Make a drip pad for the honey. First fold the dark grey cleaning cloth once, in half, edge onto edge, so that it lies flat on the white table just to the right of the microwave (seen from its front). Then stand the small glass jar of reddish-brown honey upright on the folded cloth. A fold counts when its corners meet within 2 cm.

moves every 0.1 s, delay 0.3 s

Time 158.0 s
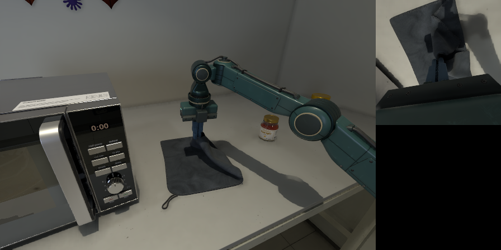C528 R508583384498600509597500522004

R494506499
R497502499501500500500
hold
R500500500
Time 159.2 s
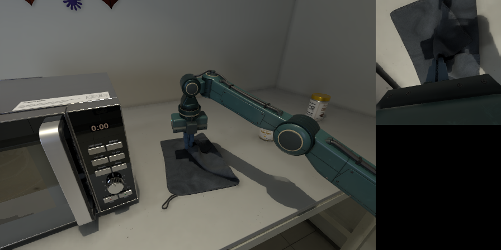C528 R501592383498599510597500522004

R488511497
R490510498
R492509498
R494506499
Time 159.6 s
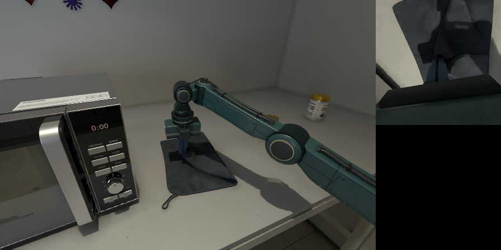C528 R495596381498599510597500522004

hold
hold
hold
R500500500500500500514
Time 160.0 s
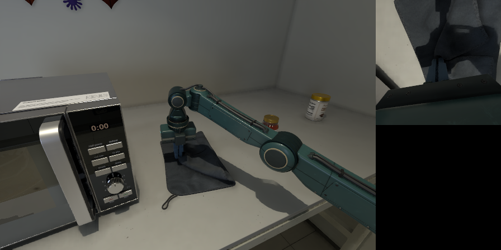C528 R492600380498599510597500522004

R500500500500500500512
hold
hold
hold
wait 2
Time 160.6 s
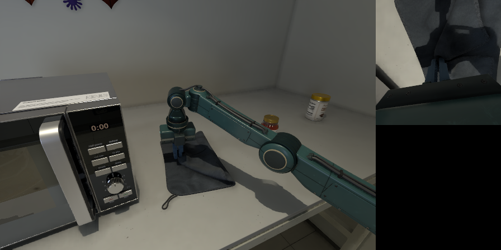C528 R492600380498599510597500522016

R499500500
R498499499
R497496499
R496491499
R496486499
R497482499
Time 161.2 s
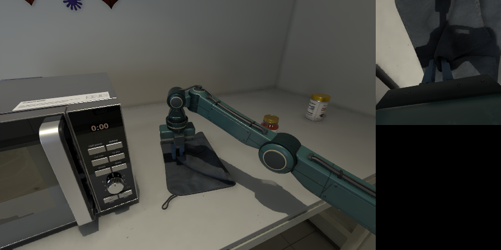C528 R491600380498599510597500522016

R500479500
R502482500500498500500
R503490500500495500500
R503497501500491499503
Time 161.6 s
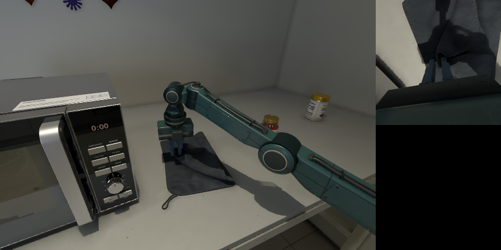C528 R490595380498599510597500522016

R504499501499488499500
R504500501499486499500
R505498501499485500494
R506499501500484499493
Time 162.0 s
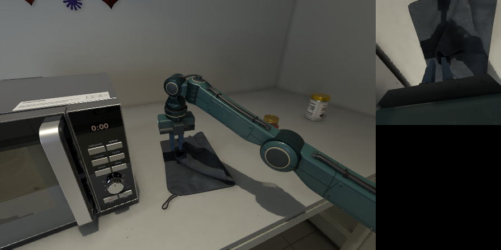C528 R491590380497599510596500527016

R506498500500484499500
R506499500499483499500
R507498500499481499500
R507498501499481499500
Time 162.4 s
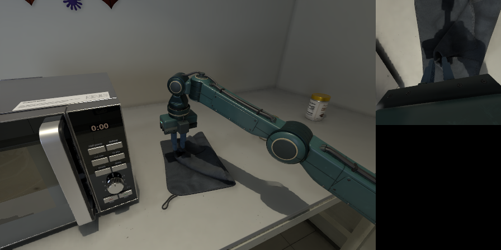C528 R493590380497600508588499547019

R507498501499480499500
R507498501499480499497
R507498500500479499506
R507498500500479498500
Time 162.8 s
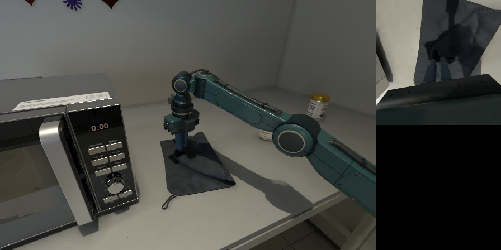C528 R495589380496600507574498568012

R507498501499480498500
R508498501499480498500
R508498500499480499500
R507498501499480499503
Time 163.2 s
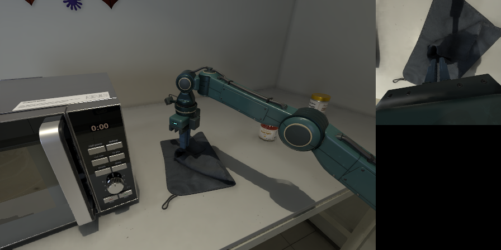C528 R498588380496600505552498586008

R507498501499480499503
R507499500499481499496
R507498500500482499500
R506498501500482499489
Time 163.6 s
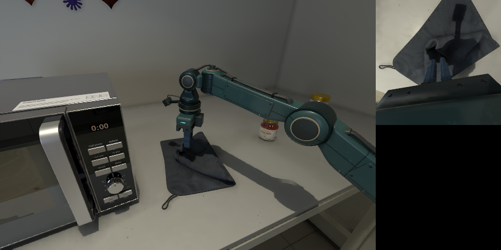C528 R501588381497600503526498596011

R506498501499483499500
R506499500499484499500
R505499500499486499500
R504498501500488499500
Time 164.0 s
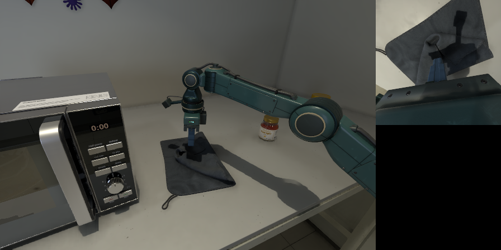C528 R504587381498600502501498600000

R504499501499489499500
R503500501499492499500
R501500500
R500499500500499500500
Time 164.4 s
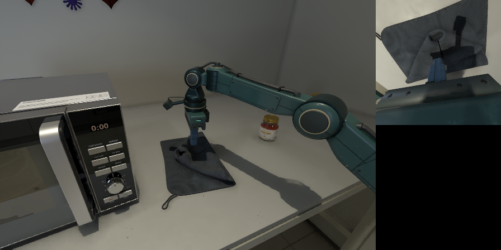C528 R506586381499600501481499598000

hold
hold
R506503504
R512506507
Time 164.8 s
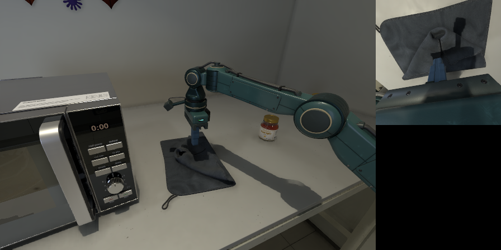C528 R507586381500600500474500596000

R518510510
R518513510
R518517510
R517521509
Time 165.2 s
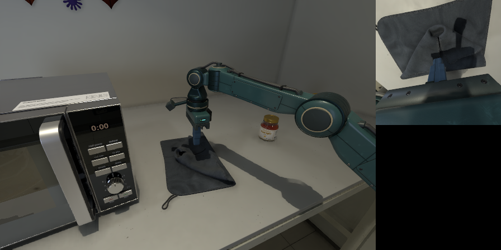C528 R509587383500600499474501596000

R517524509
R511523505
R503518501
R500512499
